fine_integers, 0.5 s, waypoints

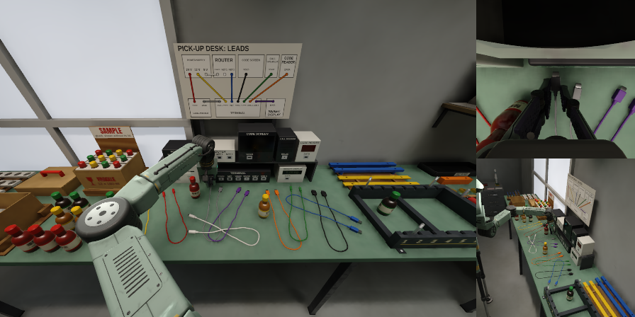R 847 136 47, 23 0 -97, 1 -100 0, 16. Base. Head 0 33. Camera 245 0 580, 84 0 -54, 0 -100 0
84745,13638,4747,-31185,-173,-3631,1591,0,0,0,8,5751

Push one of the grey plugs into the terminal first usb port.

86810,13529,4812,-31204,-308,-3358,16,29,31,-7,-109,5799
